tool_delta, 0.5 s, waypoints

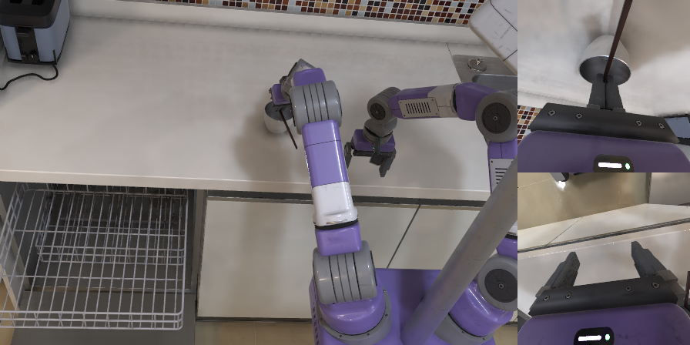R 402 1106 1017, 0 100 0, -100 0 -4, 94. L 190 1106 1234, -14 87 48, -96 0 -28, 6. Camera 2052, 9 75 66, 99 -12 0

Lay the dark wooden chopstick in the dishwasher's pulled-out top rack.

L491502484501500501501
